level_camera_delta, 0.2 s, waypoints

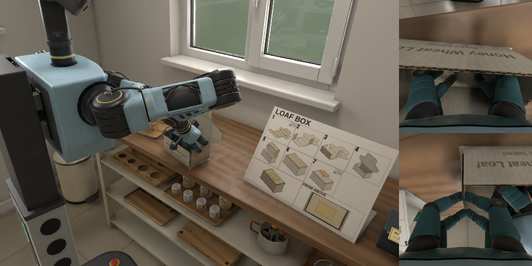R 14 639 1036, 44 82 37, -64 0 77, 0, tips 18 -8 127, 19 3 125, -19 6 126, -19 -4 126. L -63 700 1114, 3 100 2, -69 0 72, 38, tips 19 27 131, 19 -27 131, -19 -25 131, -19 25 131. Base. Camera 718, 1 48 87, 100 -2 0

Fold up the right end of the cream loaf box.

R498504500499500501500t500520488i499471476m500471478r500529477 L500510503502500499498t499500501i500503501m500499500r500501500 B500500500
